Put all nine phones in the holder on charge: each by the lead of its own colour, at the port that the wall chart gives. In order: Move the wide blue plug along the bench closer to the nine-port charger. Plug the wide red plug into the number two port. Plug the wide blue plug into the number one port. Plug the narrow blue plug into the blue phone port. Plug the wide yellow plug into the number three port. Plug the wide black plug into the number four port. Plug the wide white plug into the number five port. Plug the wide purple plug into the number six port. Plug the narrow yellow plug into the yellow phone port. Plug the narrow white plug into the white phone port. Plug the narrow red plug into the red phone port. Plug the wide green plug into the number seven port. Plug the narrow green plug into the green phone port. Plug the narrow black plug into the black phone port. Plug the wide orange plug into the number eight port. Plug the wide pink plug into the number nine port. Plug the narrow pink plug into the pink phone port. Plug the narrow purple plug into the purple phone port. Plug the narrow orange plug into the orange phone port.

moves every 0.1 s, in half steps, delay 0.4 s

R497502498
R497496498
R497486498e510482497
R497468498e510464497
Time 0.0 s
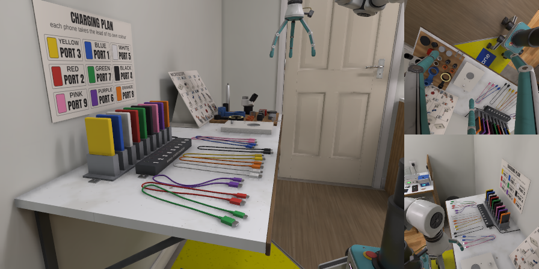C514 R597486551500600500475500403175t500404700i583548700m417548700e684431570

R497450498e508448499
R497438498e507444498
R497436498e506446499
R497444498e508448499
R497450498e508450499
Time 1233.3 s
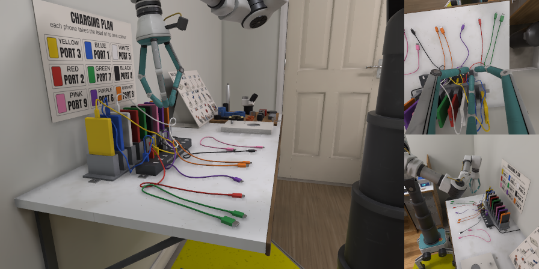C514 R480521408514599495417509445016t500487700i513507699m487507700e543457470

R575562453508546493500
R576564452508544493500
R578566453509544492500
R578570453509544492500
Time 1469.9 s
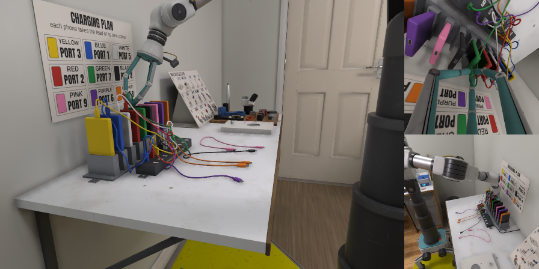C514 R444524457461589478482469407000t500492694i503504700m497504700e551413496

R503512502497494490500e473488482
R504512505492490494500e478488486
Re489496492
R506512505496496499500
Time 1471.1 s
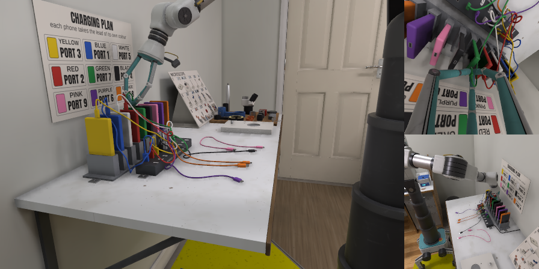C514 R444524457461590481480472406000t500492694i503504700m497504700e549412495

R510520503498504503500t500530487
R513520500502512507500
R512520497508514506500e511530506
R511520496510514503500
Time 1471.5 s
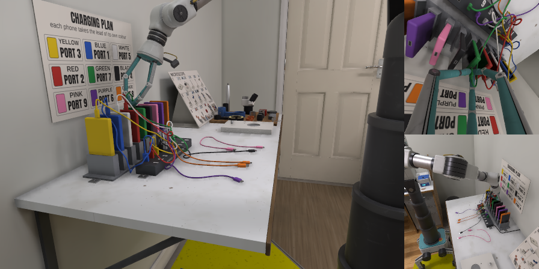C514 R444524457463590477484470406000t500493694i502505700m496504700e549412495

R508518496510510497500
R507518500503502492500
R506518502499496492500
R506518505495492494500
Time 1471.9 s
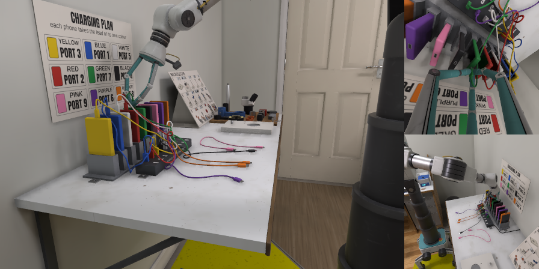C514 R444524457458589483479472406000t500493694i502504700m496504700e551415496

R508518503495494496500
hold
hold
hold
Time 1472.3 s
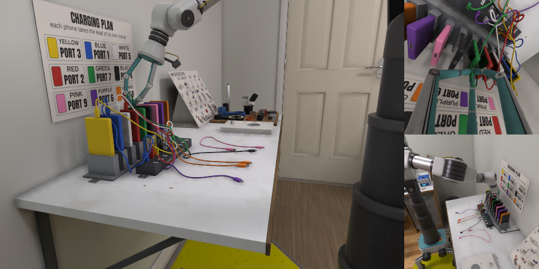C514 R444524457461590483479473406000t500493694i502504700m497504700e550414495

R509522502498496496500
R509524502498494496500
R509526504496492495500
R508526503496494495500
R509524504497498498500
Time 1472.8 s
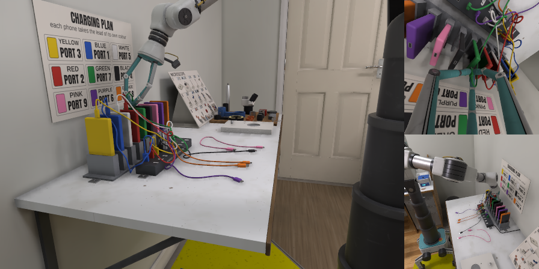C514 R444524457461590482480472406000t500493694i502504700m497504700e550414495

R510524503499506502500
R513524502502512504500
R513524500506514505500
R510524497509512502500
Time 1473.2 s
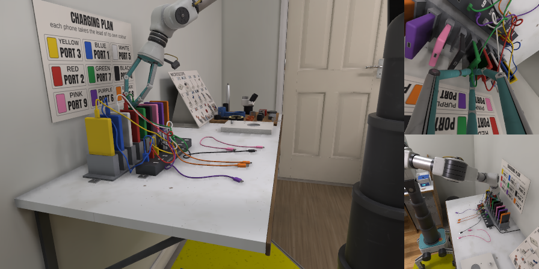C514 R444525457463590478484470406000t500493694i502505700m496504700e549414495

R508522496508510496500e493522492
R507522500503502492500
R506522502499496492500
R508524503495492494500
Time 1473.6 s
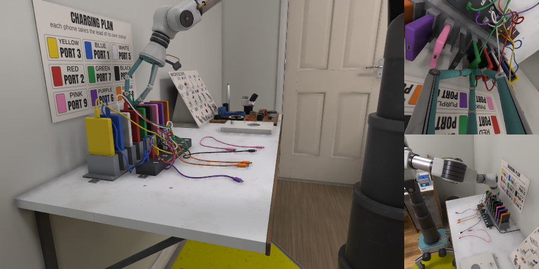C514 R444525457459589482479471406000t500493694i502505700m496504700e551415496

R508524503495494496500
hold
hold
R509522502
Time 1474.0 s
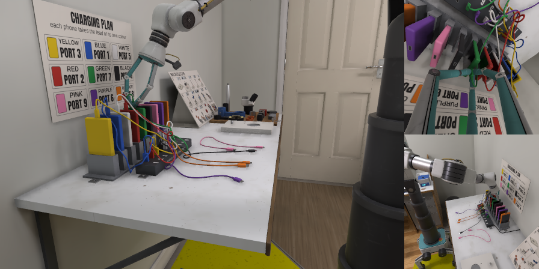C514 R444525457460590484478473406000t500493694i502504700m496504700e550416496

hold
hold
R509524502
hold
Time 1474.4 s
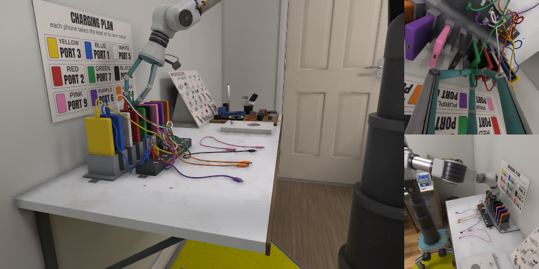C514 R444525457461590481480472406000t500493694i502505700m496504700e551416496

R509526502
R509528502
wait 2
R508524503
R506520502
R506516502
R504512501
R504508501
R504504501
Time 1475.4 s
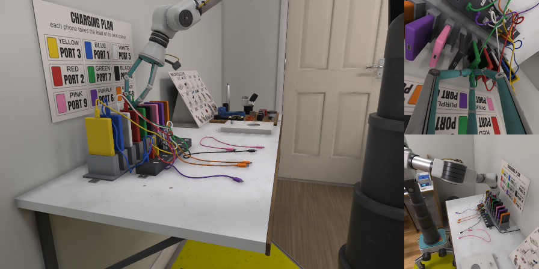C514 R444525457461590481480472406000t500493694i502505700m496504700e551416496

R503502500
R503498500
hold
hold
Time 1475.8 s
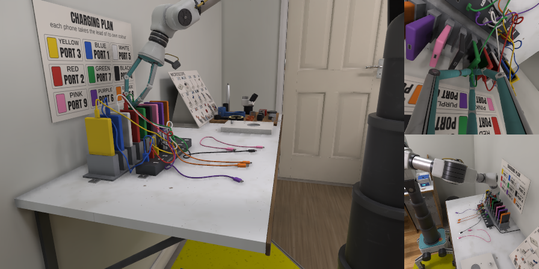C514 R444525457461590481480472406000t500493694i502504700m496504700e551416496

hold
hold
R503502500
R502504501
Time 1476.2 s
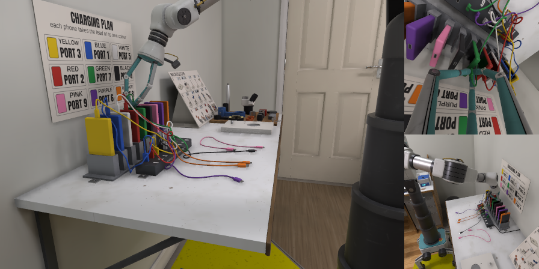C514 R444525457462591481480472406000t500492694i502504700m497504700e551416496

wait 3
Rt500488500i509503499m493502498
Ri512505500m489505499
Rt500488500i512505500m489505500
Rt500494501i508504501m491504501
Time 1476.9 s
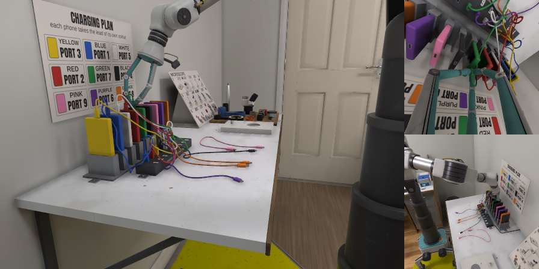C514 R444525457462590481480472406000t500492694i503504700m497504700e550416496

Rt500499503i503501500m497502500
Rt500500504
hold
Rt500500502
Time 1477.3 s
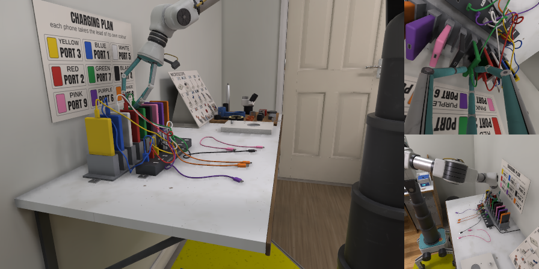C514 R444525457462591481480472406024t500479694i515509700m486508700e550416496

hold
Rt500499501
hold
hold
R504486501
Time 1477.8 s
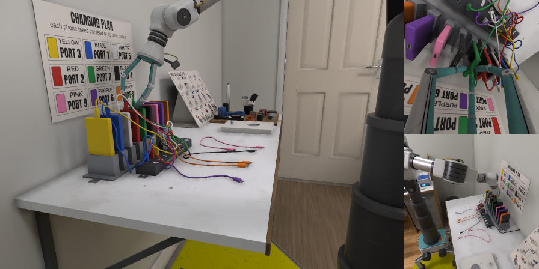C514 R444525457462591481480472406026t500478700i515509699m485509699e550416496

R504472501
R506454502
R509446504e504472505
R516432509e516462512
R530422513500502497500e526456519
R562416511499508494500
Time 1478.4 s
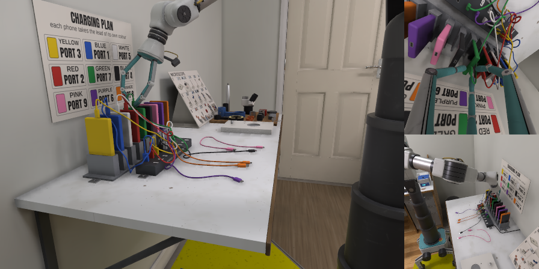C514 R444520457462590481480472406026t500478700i515509699m485509699e552414497

R592420507502516491500
R619440504504524485500
R629464501504530481500e568470529
R623496502504536478500
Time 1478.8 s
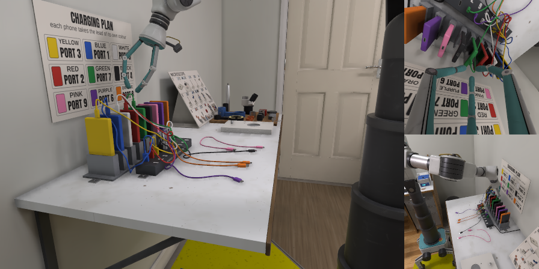C514 R448508458462591482478472407026t500478700i515509699m485509699e558407500

R612520504504540475500
R601540505505542474500
R594550505505542474500
R591556505505542474500
